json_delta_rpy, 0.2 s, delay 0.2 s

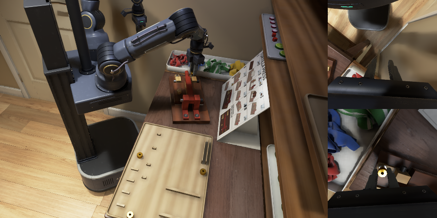R 524 -138 834, 0 -1 -100, 5 -100 1, 24. L 316 178 938, 0 0 -100, 0 100 0, 30. Base. Camera -89 -1067 1601, 31 65 -70, 92 -40 3

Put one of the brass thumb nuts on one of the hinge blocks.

{"right": {"position": {"x": -0.1, "y": -0.1, "z": -2.2}, "grip": 0.00}}
